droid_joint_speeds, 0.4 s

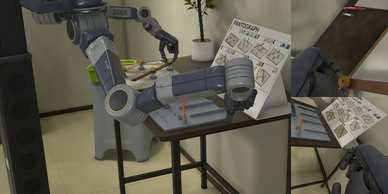R joints 87 59 -44 58 93 -109 -73, 359 -522 134, 6 30 -95, 70 67 26, 16, tips 18 25 107, 17 68 108, 6 43 74, -10 40 66, -22 39 60. L joints 51 80 -94 57 101 -46 -29, 641 334 68, 2 0 -100, -89 46 -1, 12, tips 15 -27 124, 15 -63 126, 7 -45 69, -10 -42 62, -22 -41 55. Torso joints 501. Base. Camera -366 -1539 629, 40 86 -33, 90 -44 -6

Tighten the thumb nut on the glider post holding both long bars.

[0.00, 0.00, 0.00, 0.00, 0.00, 0.00, 0.00, 0.83, 0.000, 0.000, 0.000, 0.000, 0.000, 0.000, 0.000, 0.000, 0.000, 0.000, 0.000, 0.000, 0.000, 0.000, 0.000, 0.00, 0.00, 0.00, 0.00, 0.00, 0.00, 0.00, 1.00, -0.012, -0.007, 0.000, 0.008, 0.007, -0.002, 0.000, 0.000, 0.000, 0.000, 0.000, 0.000, 0.000, 0.000, 0.000, 0.000, 0.000, 0.000, 0.000]
